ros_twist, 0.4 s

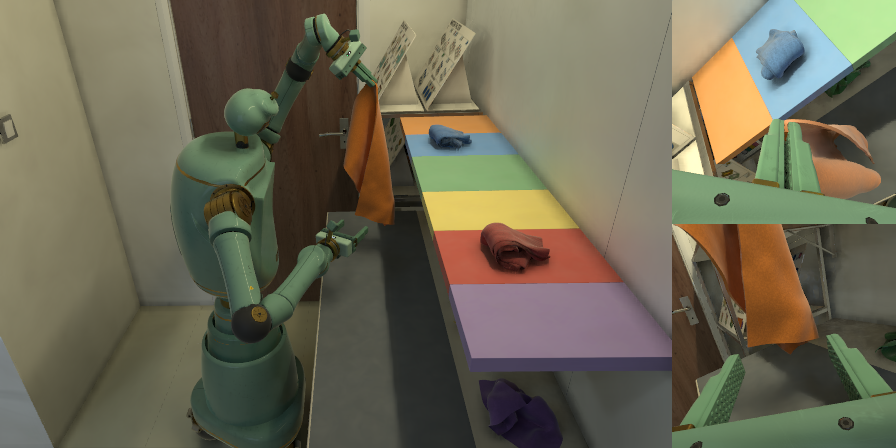R 408 -71 1020, 54 84 4, 84 -54 0, 75. L 473 85 1424, 71 2 -70, -55 -60 -58, 3. Base. Camera 396 -1387 1767, -3 87 -49, 100 1 -3

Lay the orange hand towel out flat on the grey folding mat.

right_twist: {linear: {x: 0.001, y: 0.000, z: 0.002}, angular: {x: 0.00, y: 0.00, z: 0.00}}
right_gripper: {position: 0.070}
left_twist: {linear: {x: 0.000, y: 0.000, z: 0.000}, angular: {x: 0.00, y: 0.00, z: 0.00}}
left_gripper: {position: 0.003}
cmd_vel: {linear: {x: 0.000, y: 0.000}, angular: {z: 0.000}}
